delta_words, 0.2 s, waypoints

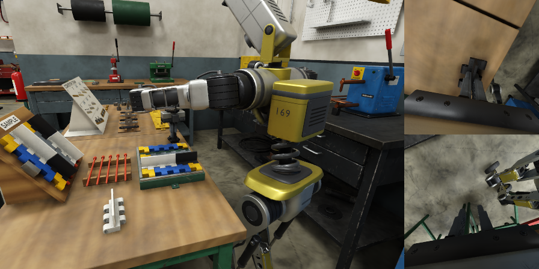R 252 259 1085, 0 100 0, 23 0 -97, 28. L -136 381 1047, 0 100 0, 91 0 42, 4. Base. Camera 412, 1 34 94, 100 -2 0

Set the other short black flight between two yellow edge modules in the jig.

L up 18 tipaway 0 close 4
